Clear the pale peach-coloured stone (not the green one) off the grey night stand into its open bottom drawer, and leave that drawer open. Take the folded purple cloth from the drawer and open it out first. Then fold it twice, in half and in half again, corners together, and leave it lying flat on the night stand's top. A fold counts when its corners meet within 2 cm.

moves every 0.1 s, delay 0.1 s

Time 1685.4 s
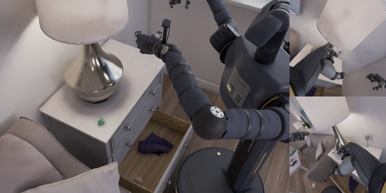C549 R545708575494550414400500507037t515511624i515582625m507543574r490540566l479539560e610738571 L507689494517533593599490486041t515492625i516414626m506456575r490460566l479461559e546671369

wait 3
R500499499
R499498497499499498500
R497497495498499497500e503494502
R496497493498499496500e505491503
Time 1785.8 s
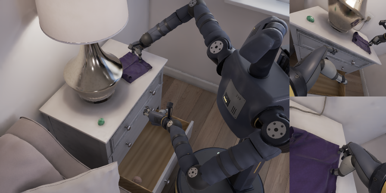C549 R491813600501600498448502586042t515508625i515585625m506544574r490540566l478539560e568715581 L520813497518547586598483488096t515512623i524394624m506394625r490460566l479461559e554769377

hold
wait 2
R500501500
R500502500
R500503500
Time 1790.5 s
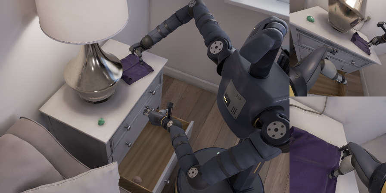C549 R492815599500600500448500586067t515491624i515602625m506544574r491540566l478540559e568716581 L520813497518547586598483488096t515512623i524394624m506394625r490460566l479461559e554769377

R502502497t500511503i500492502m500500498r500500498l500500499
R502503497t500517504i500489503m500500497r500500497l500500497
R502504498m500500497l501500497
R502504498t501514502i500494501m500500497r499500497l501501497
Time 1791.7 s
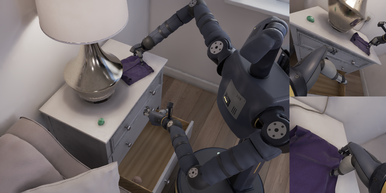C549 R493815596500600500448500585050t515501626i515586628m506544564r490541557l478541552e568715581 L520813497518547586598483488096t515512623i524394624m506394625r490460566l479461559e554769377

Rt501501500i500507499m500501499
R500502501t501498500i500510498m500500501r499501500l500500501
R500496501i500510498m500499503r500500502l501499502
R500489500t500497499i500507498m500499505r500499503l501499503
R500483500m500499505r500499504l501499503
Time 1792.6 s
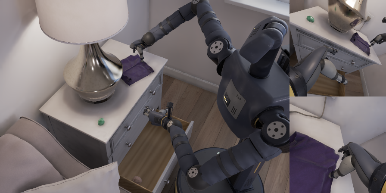C549 R493806597499600501449499586061t515494624i515596627m506544572r490541564l479540557e572712581 L520813497518547586598483488096t515512623i524394624m506394625r490460566l479461559e554769377

R500500500
R501499500500499500500t500506500i500500499l500499502
R503496499500496500500t500512500i500494499
R505494499500494500500t500511500r500500501
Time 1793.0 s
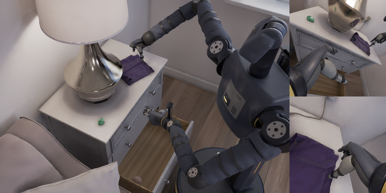C549 R493805597499600501448499586060t515495625i515596627m506543574r490541565l478539559e573711581 L520813497518547586598483488096t515512623i524394624m506394625r490460566l479461559e554769377

R506492498500493500500t500505500i500496498
R507492498500493500500t500504500
R506492499499493500500i500496500
R506492499499493499500t500505500i500494500m500500499r500500499
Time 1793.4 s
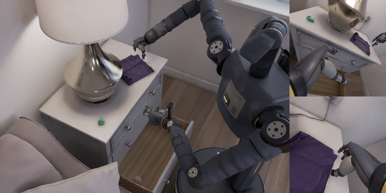C549 R495802596499600501440499580046t515505625i515589625m506543574r490541566l478539560e577708581 L520813497518547586598483488096t515512623i524394624m506394625r490460566l479461559e554769377

R505493499500493499500t500499500i500499500m499500500r500499500
R504494499500494500500t500505500i500495500m500500499
R503497499t499500500i499500500m500500501
hold
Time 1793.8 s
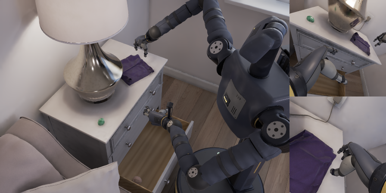C549 R498799596500600500432500573041t515508625i515585625m506543574r490540566l478539560e580704581 L520813497518547586598483488096t515512623i524394624m506394625r490460566l479461559e554769377

Rt500498500i500502500r500501500
hold
R499501500500501500500
R498503501500505500500
R498505501500508500500
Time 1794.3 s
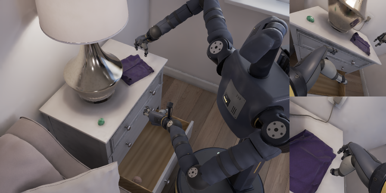C549 R498799596500600500432500573042t515508625i515585625m506543575r490540566l478539560e580704581 L520813497518547586598483488096t515512623i524394624m506394625r490460566l479461559e554769377

R497506501500510500500
R497507502500511500500
R497507502500511500500
R497507502500511500500
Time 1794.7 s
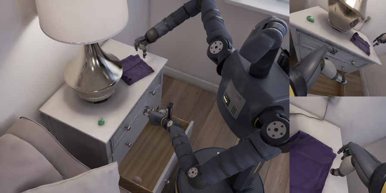C549 R497802596500600500444500583042t515508625i515585625m506543575r490541566l478539560e577707581 L520813497518547586598483488096t515512623i524394624m506394625r490460566l479461559e554769377

R497508501499511500500
R497511501499509500500
R498515501500506500500
R499518500
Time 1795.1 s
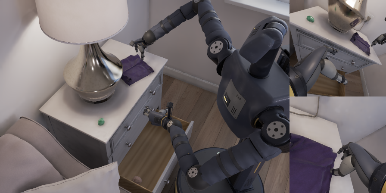C549 R495806597500600499457501590042t515508625i515585625m506543575r490541566l478539560e573711581 L520813497518547586598483488096t515512623i524394624m506394625r490460566l479461559e554769377

R500516500
R501511500
R501506500
hold
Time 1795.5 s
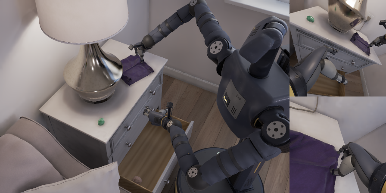C549 R495813597500600499459501591042t515508625i515585625m506543575r490541566l478539560e569714581 L520813497518547586598483488096t515512623i524394624m506394625r490460566l479461559e554769377

hold
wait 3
R500502499
R500505499
R500506500
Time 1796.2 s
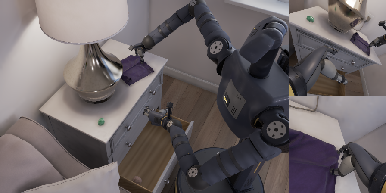C549 R495814597500600499459501591042t515508625i515585625m506543575r490541566l478539560e569715581 L520813497518547586598483488096t515512623i524394624m506394625r490460566l479461559e554769377

R500505500
R500506500
R500507500
R500506500500500499500t500501500
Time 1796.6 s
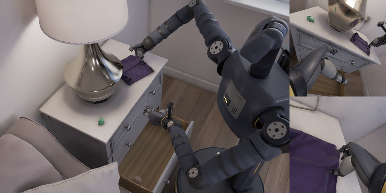C549 R495815597499600499459501591042t515507625i515585625m506543575r490541566l478539560e568715581 L520813497518547586598484488096t515512623i524394624m506394625r490460566l479461559e554769377

hold
R501507500
Ri500501500
hold
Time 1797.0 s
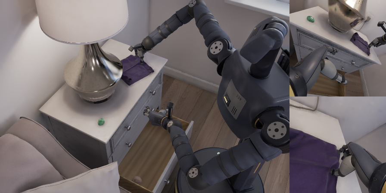C549 R495815597500600499459501591042t515507624i515585625m506543575r490541566l478539560e568716581 L520813497518547586598484488096t515512623i524394624m506394625r490460566l479461559e554769377

hold
R500507500t501502500
R500507500500500499500
hold
hold
R501508500
Rt501503500
Ri500502500
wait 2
R500508500499500498500i500501501
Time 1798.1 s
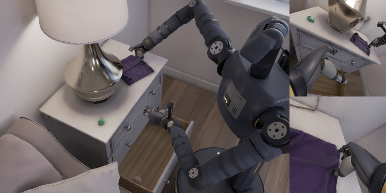C549 R495815597500600499459501591042t515508624i515586625m506543575r490541566l478539560e568716581 L520813497518547586598484488096t515512623i524394624m506394625r490460566l479461559e554769377

hold
R500508500498500498500
R501508500
hold
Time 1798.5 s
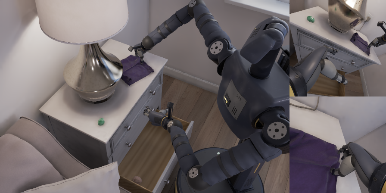C549 R495815597501600499459502591040t515509624i515585626m506543575r490541566l478539560e567716581 L521813497518547586598484488096t515512623i524394624m506394625r490460566l479461559e554769377

Rt500499500
R501508500
Ri500502500
Rt499499500
Rt500499500
Ri501503499
hold
Ri501503500
hold
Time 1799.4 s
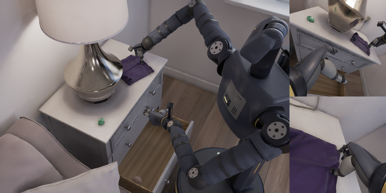C549 R495815597501600499459502591041t515508624i515585625m506543575r490541566l478539560e567716581 L520813497518547586598484488096t515512623i524394624m506394625r490460566l479461559e554769377

hold
Rt499495500i500507500
R501507499t499494500i500508500
R502507498499500500500t499494500i500509500
R502508498i501507500
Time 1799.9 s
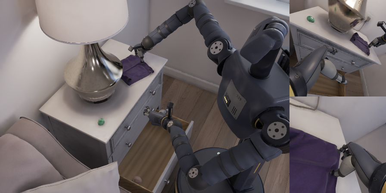C549 R495815597501600499459501591048t515504624i515589625m506543575r490541566l478539560e567716581 L520813497518547586598484488096t515512623i524394624m506394625r490460566l479461559e554769377

R502507498498500499500
hold
hold
Rt500505501i500495501m500500499r500500499
Rt501510500i501489501m500500497r500500497l501501498
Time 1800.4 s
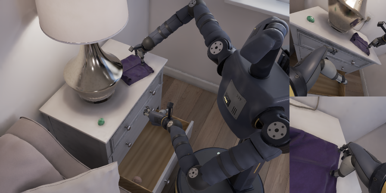C549 R495815596500600499459501591051t514502624i515593625m506543575r490541566l478539560e568716581 L520813497518547586598484488096t515512623i524394624m506394625r490460566l479461559e554769377

Rt501514500i501485501l501501497
Rt501515499i501483500m500500497r500500497
Rt501509500i501487500m500500497r500500497l501500498
Rt500505500m500500497r500500497l501500498
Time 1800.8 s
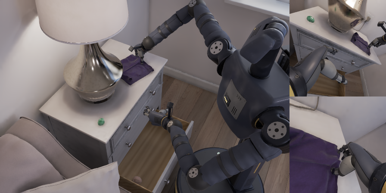C549 R495815597500600499460501591036t515513624i515585626m506544572r490541563l479540557e568715581 L520813497518547586598484488096t515512623i524394624m506394625r490460566l479461559e554769377

Rt500503500i500493500m500500497r500500497l500500498
Rt500502500i500495500m500500497l500500498
R501508498t500501500
Rt500497500i501500500m501500500r499501501l500500501
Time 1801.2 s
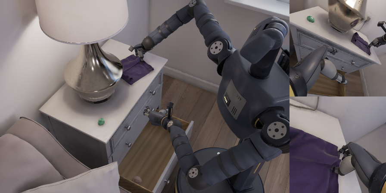C549 R495815597500600499459501591030t515517624i515580625m506544567r491540560l479540554e568715581 L520813497518547586598484488096t515512623i524394624m506394625r490460566l479461559e554769377

R502508496t500489500i500507500m500500504r500500502l500500503
Rt500484500i500513500m500500506r500501504l500499503
R502508496t500484500i500513500m500500506r500500504l501499503
Rt500488500i500513500l500499502
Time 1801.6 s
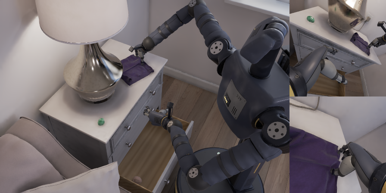C549 R496815596500600499459501591045t515505625i514587626m506543572r490541563l479539557e568715581 L521813497518547586598484488096t515512623i524394624m506394625r490460566l479461559e554769377

Rt500492499i501509499r500500502l500500502
R501507500498500498500i501506499r500500502
Rt500498500i501503500
Rt500508501i501493501m500500499r500499500
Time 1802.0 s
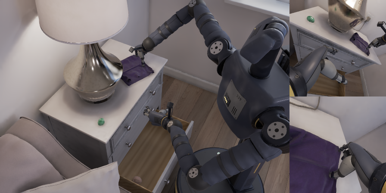C549 R496815595501600499459501591059t515496624i514597625m507543574r490541566l479539559e568715581 L520813497518547586598484488096t515512623i524394624m506394625r490460566l479461559e554769377

Rt500514502i501487502m500500497r500500497l501501498
Rt501518501i502482501
Rm500500497r500500497l501500497
Rt501508500i501489501m500500497r500500497l500500498
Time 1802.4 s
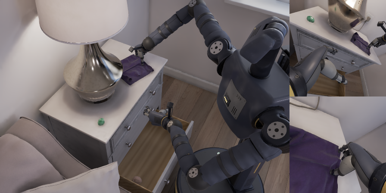C549 R496815596501600499460501591044t515508625i515589626m507544571r490541563l479540557e568715581 L520813497518547586598484488096t515512623i524394624m506394625r490460566l479461559e554769377

Ri500494500m500500497l500500498
Rt500501499m500500497r500500497l500500498
Rt500498499i500498499m500500497l500501498
Rm500500499r499501499
R501507498499499499500t501500500i500497500m500500501r499501501l500500501
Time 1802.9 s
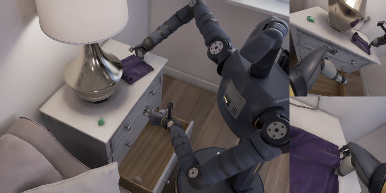C549 R496815596501600499460501591040t515510624i515586625m507544567r490540560l479540554e568715581 L520813497518547586598484488096t515512623i524394624m506394625r490460566l479461559e554769377

R501507498t500501500i500496500m500500503r500500502
Rm500500503r500500503l500499502
Rm500500503l501500502
Rr500500502l501500502
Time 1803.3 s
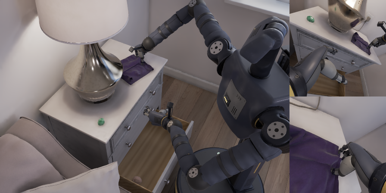C549 R496815596501600499459501591039t515511624i514586625m507544570r490541562l478539556e568715581 L520813497518547586598484488096t515512623i524394624m506394625r490460566l479461559e554769377

Rm500500502
Rt500499500r500500501l500500501
Ri501497500r500500501l500500501
Rm500500501
R502508498
R502508498500501500500i501497501r500500501l500500501
hold
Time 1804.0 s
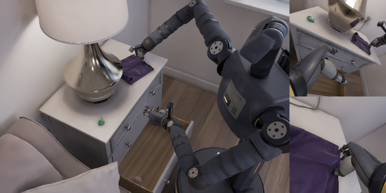C549 R496815596500600499459501591040t515510624i515586625m507543573r490541564l479540558e568715581 L520813497518547586598484488096t515512623i524394624m506394625r490460566l479461559e554769377

R501507499499500499500
hold
hold
hold
R501508498t500499500i500498500m500500501
